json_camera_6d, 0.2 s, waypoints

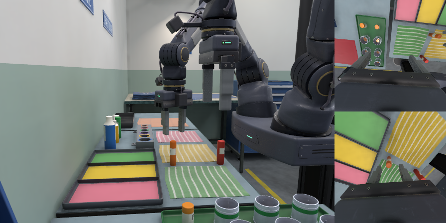R 20 55 762, 0 99 17, 81 -10 58, 50. L 98 -24 506, 0 99 16, -11 -16 98, 110. Base. Camera 291, 0 -99 -16
{"right": {"position": [0.020, 0.055, 0.762], "rotation": [-0.590, -0.135, 0.796, 0.807, -0.097, 0.582], "gripper": 0.050}, "left": {"position": [0.098, -0.024, 0.506], "rotation": [-0.994, 0.016, -0.106, -0.107, -0.161, 0.981], "gripper": 0.110}, "base": [0.000, 0.000, 0.000]}

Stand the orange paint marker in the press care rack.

{"right": {"position": [0.020, 0.067, 0.762], "rotation": [-0.590, -0.135, 0.796, 0.807, -0.098, 0.582], "gripper": 0.046}, "left": {"position": [0.098, -0.025, 0.505], "rotation": [-0.994, 0.015, -0.106, -0.107, -0.161, 0.981], "gripper": 0.110}, "base": [0.000, 0.000, 0.000]}
